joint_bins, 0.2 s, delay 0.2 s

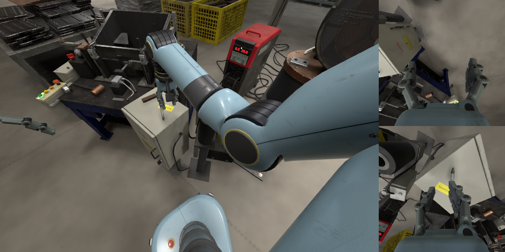R joints 19 -8 80 -7 -94 19, 502 -177 894, 10 1 -99, 31 95 4, 33. L joints 25 0 87 0 -112 0, 501 241 972, 0 0 -100, 0 100 0, 104. Torso joints 607. Camera 131 -39 1276, 48 -32 -82, -55 -84 0

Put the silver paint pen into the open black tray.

131 128 119 132 134 131 80 128 128 128 128 128 128 255 128
